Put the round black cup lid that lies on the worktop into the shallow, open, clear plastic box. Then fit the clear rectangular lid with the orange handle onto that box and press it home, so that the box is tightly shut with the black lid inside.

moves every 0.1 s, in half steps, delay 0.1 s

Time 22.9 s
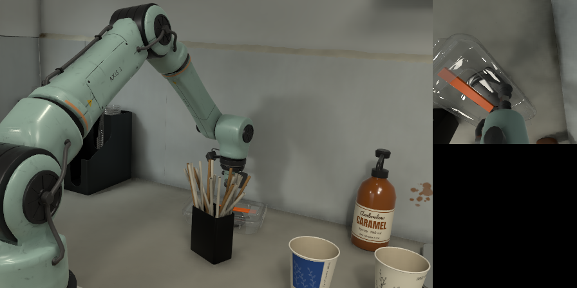C513 R514602518499600500560500580000e462495466

hold
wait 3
R495500499
R495492499
R497486499
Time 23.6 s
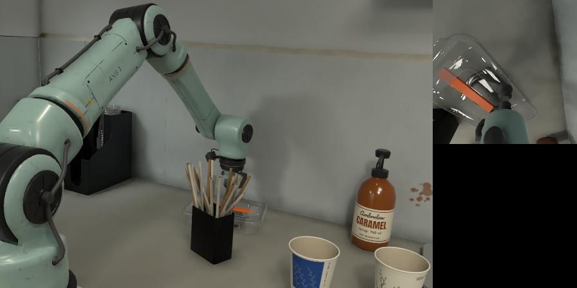C513 R513602518499600500560501580000e462495465

R499482498
R499488498
hold
hold
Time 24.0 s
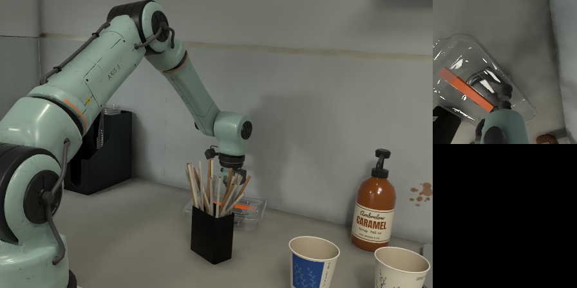C513 R513600518499600500560500580000e461494465

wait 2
R499504498
R499512498
hold
R500500500499500498530
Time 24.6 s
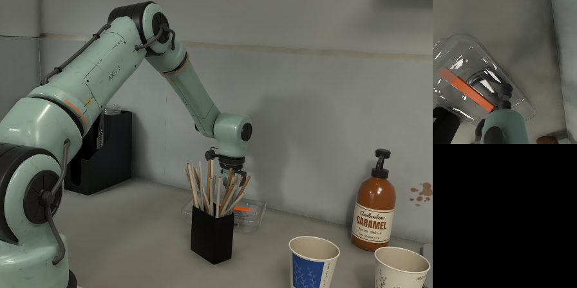C513 R513602518499600500560501580000e462495465

hold
hold
hold
hold
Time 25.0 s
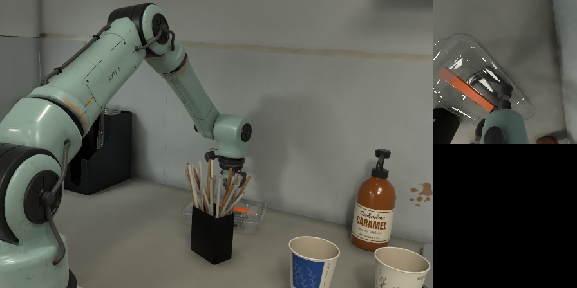C513 R513602518499600500560500580040e461495466

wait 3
R499498498
R499484498
R498466497
R493440488
